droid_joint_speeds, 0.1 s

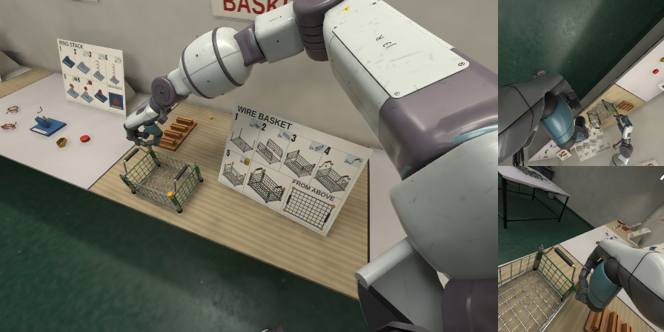R joints 117 24 -123 83 124 -20 -23, 793 60 964, 1 13 -99, 49 86 12, 0, tips 24 49 132, 28 65 135, 9 54 90. L joints 63 99 -62 89 154 -75 84, 522 592 1136, 33 -94 3, 5 5 100, 5, tips 24 -40 133, 27 -76 136, 9 -54 93. Torso joints 513. Base. Head -27 51. Camera 159 -35 1479, 56 -29 -77, -46 -89 0

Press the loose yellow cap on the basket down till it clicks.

[0.00, 0.00, 0.00, -0.01, 0.00, 0.00, 0.00, 1.00, 0.000, 0.000, 0.000, 0.000, 0.000, 0.000, 0.000, 0.008, -0.020, 0.00, -0.01, 0.00, -0.01, 0.00, 0.00, 0.00, 0.96, 0.000, 0.000, 0.000, 0.000, 0.000, 0.000, 0.000, 0.000, 0.000, 0.000, 0.000, 0.000, 0.00, 0.00, 0.00]
